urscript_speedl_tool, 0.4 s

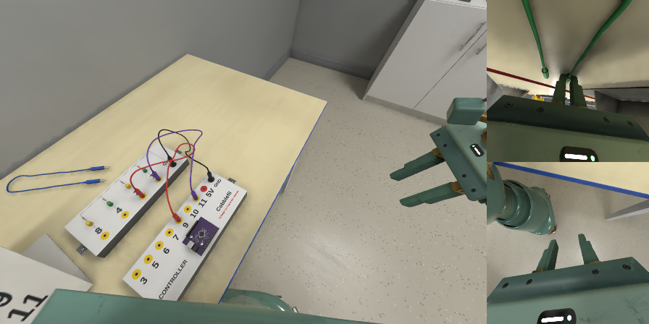R 282 303 150, -35 94 3, 9 0 100, 40. L -737 470 -87, -2 70 -71, 100 0 -3, 9. Base. Head 5 56. Camera 486, 0 83 56, 100 0 0

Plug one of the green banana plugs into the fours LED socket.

speedl(in_tool([0.000, 0.000, 0.000, 0.00, 0.00, 0.00]), a=5) # right
rq_move(162) # right
speedl(in_tool([-0.082, 0.011, -0.075, 0.00, 0.04, -0.01]), a=5) # left
rq_move(254) # left
set_base([0.000, 0.000, 0.000])
set_head([0.00, 0.00])
